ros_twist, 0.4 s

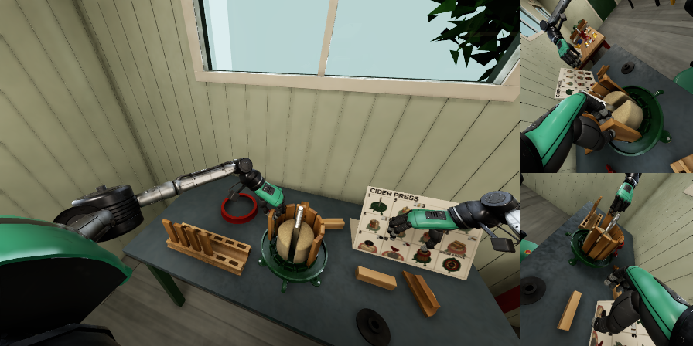R 563 -266 271, 0 0 -100, 13 99 0, 65, tips 15 6 124, 21 87 126, 4 87 126, -13 87 122, -27 89 109. L 499 166 269, 12 -1 -99, -5 100 -2, 8, tips 15 -33 124, 24 -57 125, 6 -57 125, -10 -42 56, -22 -42 51. Base. Camera 82 35 770, 75 32 -58, 39 -92 0

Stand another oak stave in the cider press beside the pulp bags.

right_twist: {linear: {x: 0.000, y: 0.000, z: 0.000}, angular: {x: 0.00, y: 0.00, z: 0.00}}
right_gripper: {position: 0.065}
right_thumb: {thumb_x: 0.000, thumb_y: 0.000, thumb_z: 0.000}
right_index: {index_x: 0.000, index_y: 0.000, index_z: 0.000}
right_middle: {middle_x: 0.000, middle_y: 0.000, middle_z: 0.000}
right_ring: {ring_x: 0.000, ring_y: 0.000, ring_z: 0.000}
right_little: {little_x: 0.000, little_y: 0.000, little_z: 0.000}
left_twist: {linear: {x: 0.001, y: -0.008, z: -0.003}, angular: {x: 0.00, y: 0.00, z: 0.00}}
left_gripper: {position: 0.000}
left_thumb: {thumb_x: 0.000, thumb_y: 0.000, thumb_z: 0.000}
left_index: {index_x: -0.002, index_y: 0.001, index_z: -0.003}
left_middle: {middle_x: 0.000, middle_y: 0.000, middle_z: 0.000}
left_ring: {ring_x: -0.002, ring_y: -0.002, ring_z: -0.002}
left_little: {little_x: -0.002, little_y: -0.002, little_z: -0.005}
cmd_vel: {linear: {x: 0.000, y: 0.000}, angular: {z: 0.000}}
